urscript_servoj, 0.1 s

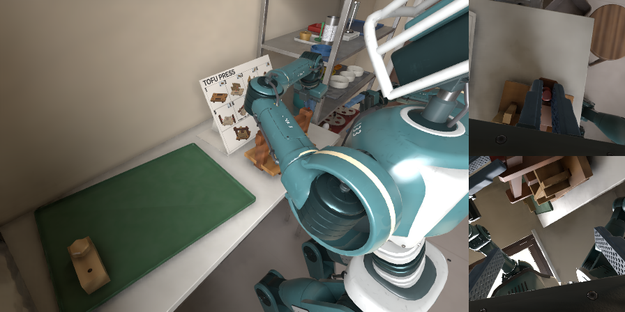R joints 116 109 -125 113 -29 73 -172, 307 -315 976, 15 94 -32, -20 -29 -94, 110. L joints 99 -16 -92 61 -77 69 -8, 437 -240 983, 4 -37 -93, -99 -11 0, 12. Torso joints 349. Base. Camera -54 525 1448, 59 -48 -64, -61 -79 3
servoj([2.0182, 1.9036, -2.1731, 1.9738, -0.5062, 1.2701, -3.0034]) # right
rq_move(0) # right
servoj([1.7305, -0.2787, -1.6032, 1.0577, -1.3499, 1.2002, -0.1370]) # left
rq_move(226) # left
set_torso([0.349])
set_base([0.000, 0.000, 0.0000])

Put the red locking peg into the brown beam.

rq_move(193) # left
set_base([0.000, 0.000, 0.0001])
